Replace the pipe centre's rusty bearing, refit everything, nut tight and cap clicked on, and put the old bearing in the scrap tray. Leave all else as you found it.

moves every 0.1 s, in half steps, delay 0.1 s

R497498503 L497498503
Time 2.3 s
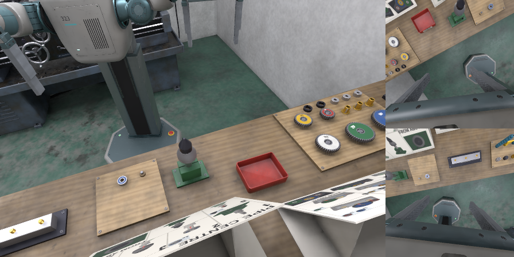C547 R385572353500600500400500502128e317541389 L510579411500600500400500502128e537524491

B502503500
B507512500
B515523500
B523535500
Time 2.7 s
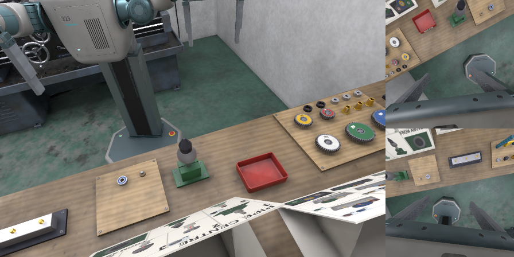C547 R386572353500600500400500502128e319541388 L510578410500600500400500502128e539524489

B529544500
B533551500
B535554500
B535554500
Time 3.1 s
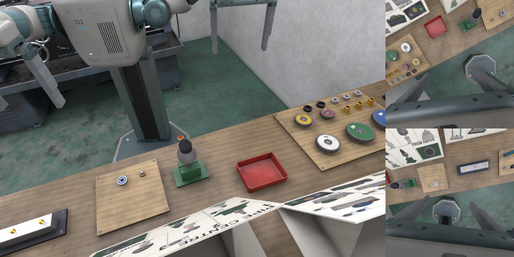C547 R407572338500600500400500502128e336541377 L531579396500600500400500502128e555524478

B533551500
L494494505 B530546500
B525539500
B519529500
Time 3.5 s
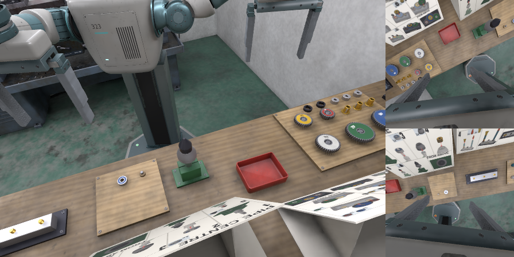C547 R427572325500600500400500502128e356541362 L551579383500600500400500502128e576524464

B511518500
hold
hold
hold
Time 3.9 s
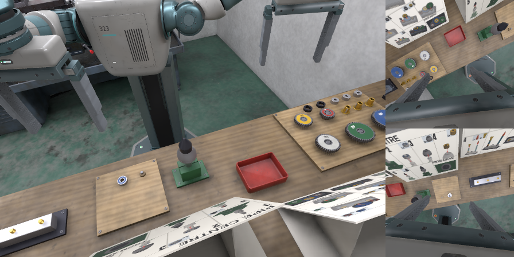C547 R433572321500600500400500502128e364541357 L558579379500600500400500502128e585523459

hold
hold
hold
hold
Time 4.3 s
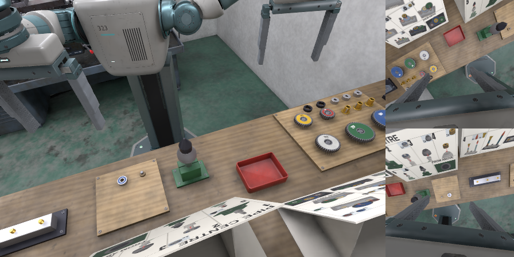C547 R433572321500600500400500502128e364541357 L557579379500600500400500502128e584524459

hold
hold
hold
hold
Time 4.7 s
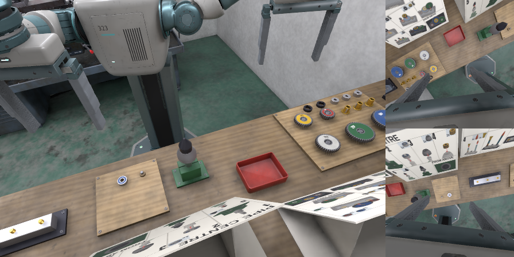C547 R432572321500600500400500502128e364541357 L557578379500600500400500502128e584524459

hold
R519508512500496500500e511488503
R540516523500492500460e517474509
R575530540500486500460e538458514
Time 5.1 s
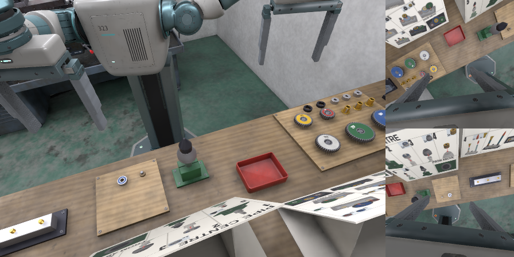C547 R434572322500600500400500501128e365541357 L557579379500600500400500502128e584524459

R604542551499484499460e557448518
R625552560499480499469e576450520
R633560560499480499500e591470517
R632564558500480500500e600496512
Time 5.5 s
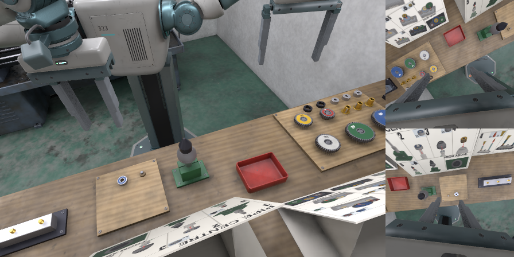C547 R449579329500600500400499492058e371534360 L557579379500600500400500502128e584524459

R629568558501480499500
R626570555500480497500
R625578554500478497500
R617586551499478499500
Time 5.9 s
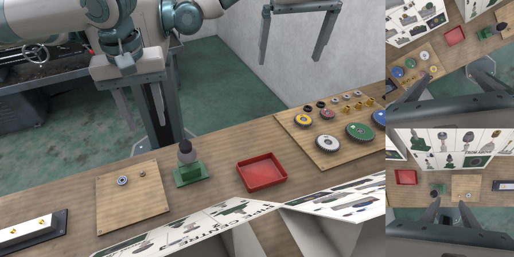C547 R470590337500600500402500482058e387534361 L557579379500600500400500502128e584523458

R600590547499478499500
R571584536499482499500
R539570524500486497500
R515546513
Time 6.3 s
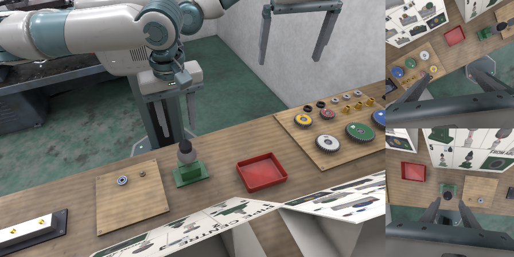C547 R485603343500600500404500471058e401541362 L557579379500600500400500502128e584523458

R503526506
R498510504500498500500
hold
hold
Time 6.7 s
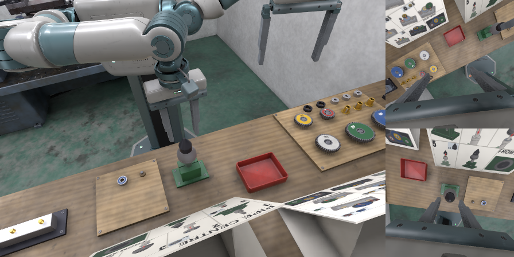C547 R486608344500600500405500468058e402545361 L557579379500600500400500502128e584523458

hold
hold
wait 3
R497496506
hold
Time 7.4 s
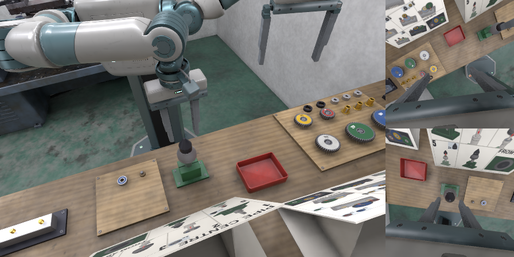C547 R486608344500600500405500468058e402545361 L557579379500600500400500502128e584523458

R496496504
hold
hold
hold
R497516503
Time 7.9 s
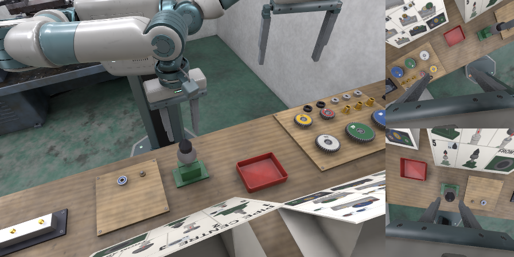C547 R486608344500600500405500468058e402545361 L557579379500600500400500502128e584523458

R496534501
R496554501
R497562500499500499500
R497558500
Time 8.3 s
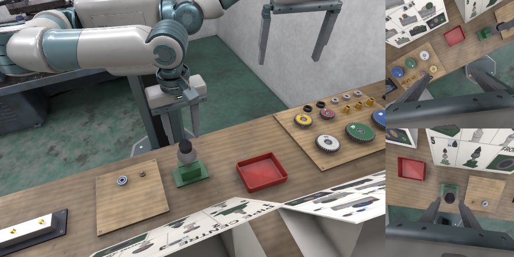C547 R485613344500600500405500468058e402547360 L557579379500600500400500502128e584523458

R497548503
R497530503
hold
hold
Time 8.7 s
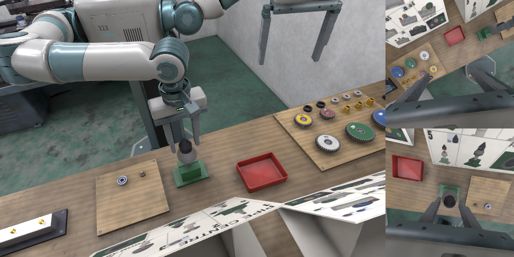C547 R485620344500600500405500468058e401552359 L557579379500600500400500502128e584523458

R499500501500500500460
R499498501500500500460
R499498501500500500460
hold
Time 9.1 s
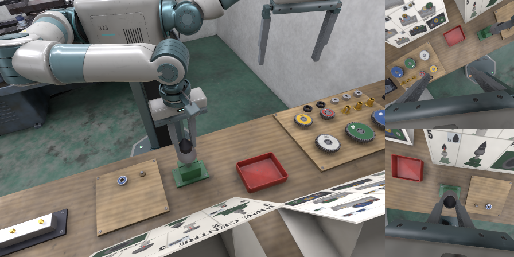C547 R486621344500600500405500468037e401552359 L557579379500600500400500502128e584523458

hold
R499492501
R499484501
R497468500
R496448501
R496434501
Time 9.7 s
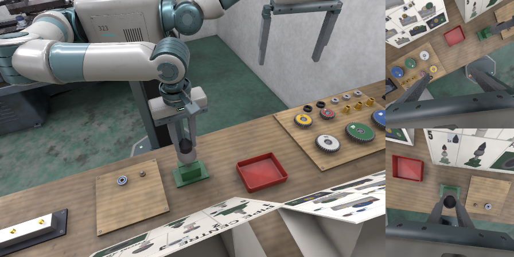C547 R486619344500600500405500468037e401552359 L557579379500600500400500502128e584523458

R496432504
R497438503
R497452503
hold
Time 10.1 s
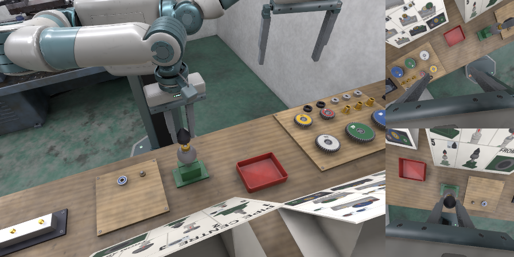C547 R485609344500600500405500468037e401547360 L557579379500600500400500502128e584523458

R497484503
hold
hold
hold
R478504493
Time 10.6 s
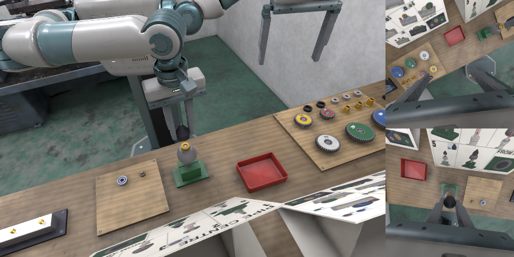C547 R485607344500600500405500468037e401545361 L557579379500600500400500502128e584523458

R453516484
R419532471e429518476
R394550461e406522472
R379566456e394536470
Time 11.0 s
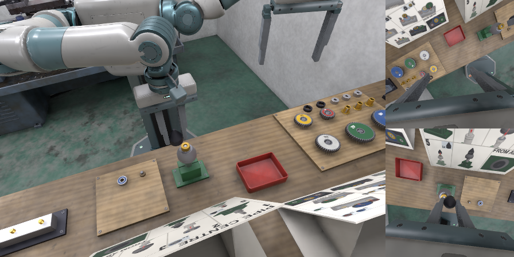C547 R480609342500600500405500468037e396546359 L557579379500600500400500502128e584523458

R379584456e394546472
R389600461
R401614466
R420628475
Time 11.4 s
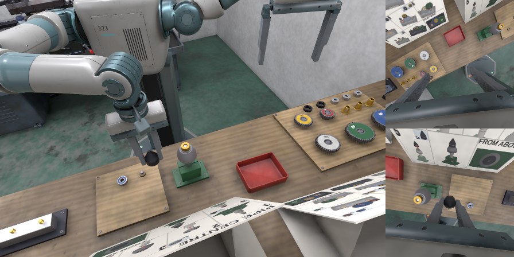C547 R461623334501600500405501468037e379552355 L557579379500600500400500502128e584524459

R438636483
R462628491
R479612498
R490584501
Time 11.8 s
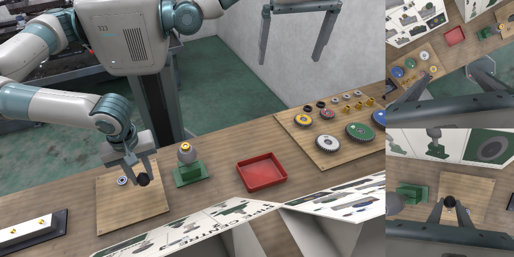C547 R452643331500600500405500468037e370564352 L557579379500600500400500502128e584524459

R496558504
R498534504
R498514504500500500500
R500504503
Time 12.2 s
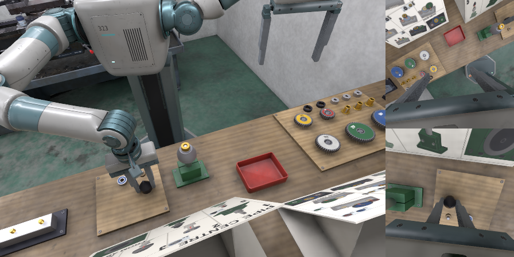C547 R451653331500600500405500468037e369571352 L557579379500600500400500502128e584524459

hold
hold
R499498501
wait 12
R499498501500500500521
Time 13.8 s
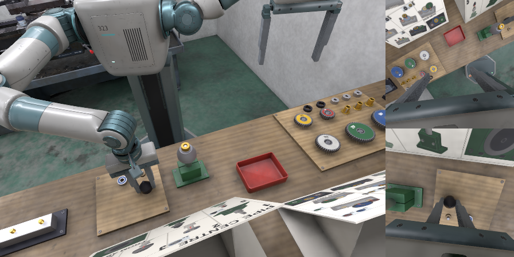C547 R451653331500600500405500468037e370571352 L557579379500600500400500502128e584524459

R499500501
R500502503
R498502504
R498492504
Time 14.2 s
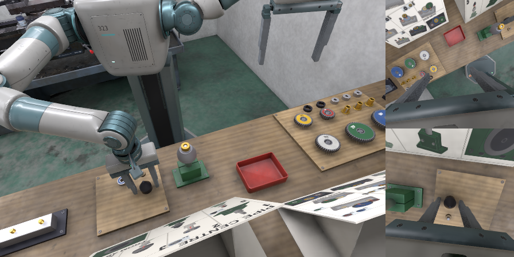C547 R451653331500600500405500468058e370571352 L557579379500600500400500502128e584524459

R497470503
R499440501500506500500
R500406503500522500500
R505382506500536500482
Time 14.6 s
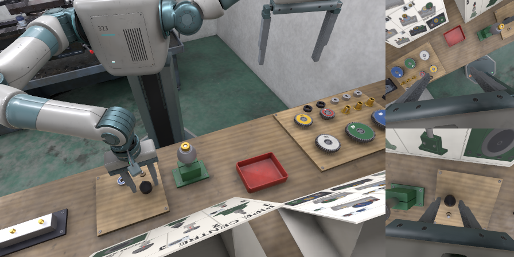C547 R451649331500600500405500470058e370569352 L557579379500600500400500502128e584524459

R515370511500548500500
R532370517500552500500
R554378524500552500500
R575392529500552500500
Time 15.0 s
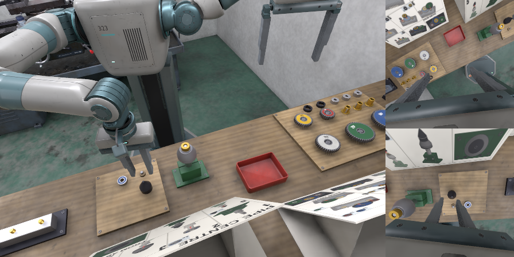C547 R454630332500600500400500493040e371559353 L557579379500600500400500502128e584524459

R595408538500552500500
R607424543500554500500
R615440546500554500500
R611456545500554500500e616468532
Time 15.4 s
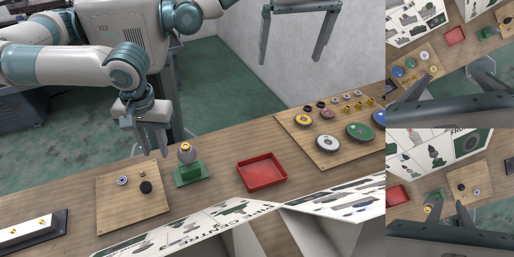C547 R469616337500600500402500521040e383549356 L557579379500600500400500502128e584524459

R599476540500554500500e605478532
R574496530499550499500
R546514521499542499500
R521524511499530499500
